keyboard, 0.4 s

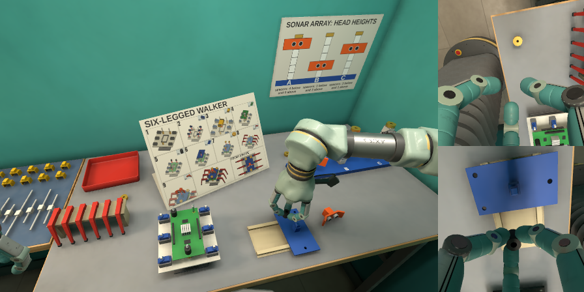R 184 500 351, 0 100 0, -45 0 -89, 9, tips 0 -10 146, 12 7 146, -12 7 145. L -358 380 157, 0 100 0, -54 0 84, 26, tips 0 20 146, 18 -11 147, -18 -10 147. Base. Head -13 38. Camera 605, 0 62 79, 100 0 0

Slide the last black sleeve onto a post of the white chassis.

R> a101 r18 w8 q12 x9 L> x1
